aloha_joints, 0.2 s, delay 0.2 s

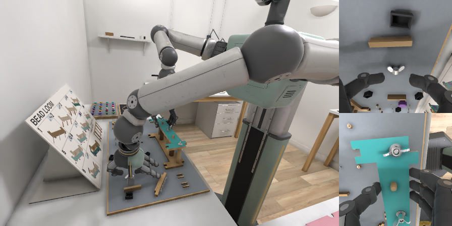R joints 107 41 -117 128 -69 0 -1, 406 -182 111, 0 0 -100, -100 8 0, 45, tips 0 -32 145, 23 31 147, 0 31 147, -23 31 147. L joints 94 9 -128 65 -40 32 -36, 617 11 34, -9 -33 -94, 97 -25 0, 37, tips 0 30 129, 23 -100 132, 0 -24 129, -23 -98 134. Torso joints 759. Camera 720 466 456, -43 -82 -37, -90 43 9
[1.648, 0.152, -2.236, 1.142, -0.691, 0.551, -0.630, 0.29, 0.000, 0.030, 0.129, 0.023, -0.100, 0.132, 0.000, -0.024, 0.129, -0.023, -0.098, 0.134, 1.866, 0.708, -2.049, 2.231, -1.210, 0.009, -0.020, 0.36, 0.000, -0.032, 0.145, 0.023, 0.031, 0.147, 0.000, 0.031, 0.147, -0.023, 0.031, 0.147, 0.759]

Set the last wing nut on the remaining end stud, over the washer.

[1.637, 0.138, -2.248, 1.120, -0.684, 0.564, -0.650, 0.34, 0.000, 0.031, 0.129, 0.023, -0.103, 0.128, 0.000, -0.029, 0.131, -0.023, -0.103, 0.129, 1.864, 0.706, -2.050, 2.228, -1.210, 0.009, -0.023, 0.33, 0.000, -0.031, 0.145, 0.023, 0.029, 0.147, 0.000, 0.029, 0.147, -0.023, 0.029, 0.147, 0.758]
